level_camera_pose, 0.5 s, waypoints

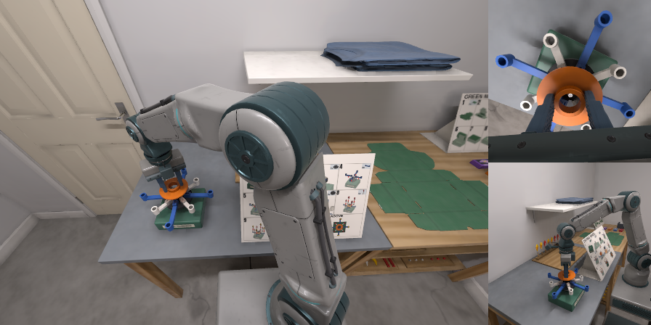R -236 452 363, -1 100 1, 85 1 53, 41. Base. Camera 616, 0 69 72, 100 0 0
R441613341499600501585501553041 B500500500

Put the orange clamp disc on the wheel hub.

R441616341500600500585500553031
